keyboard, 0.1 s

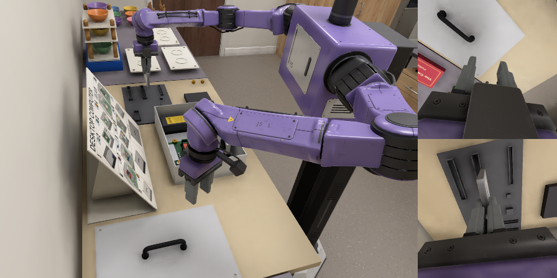R -217 609 1203, -1 100 0, 95 1 30, 9. L 20 565 499, -1 100 0, 66 1 75, 40. Base. Camera 740, 5 62 78, 100 -8 0

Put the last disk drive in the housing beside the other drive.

R> x9 B 1 0 0.0
